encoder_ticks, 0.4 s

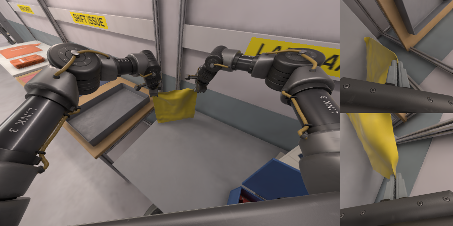R joints 99 26 -105 76 -60 -13 48, 736 -240 1107, 53 1 -85, 85 1 53, 3. L joints 102 -4 -118 60 -59 -4 68, 731 32 1101, 52 1 -85, 85 1 52, 2. Torso joints 851. Base. Head -6 47. Camera 130 -8 1546, 68 -7 -73, -10 -100 0
3177,2349,849,2910,1365,1897,2592,3,3214,2002,711,2729,1379,2000,2825,2,851,0,0,2048,1984,2582

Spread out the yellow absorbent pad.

3191,2344,833,2876,1414,1884,2567,4,3214,1975,696,2653,1419,1991,2780,0,851,0,0,2048,1984,2582
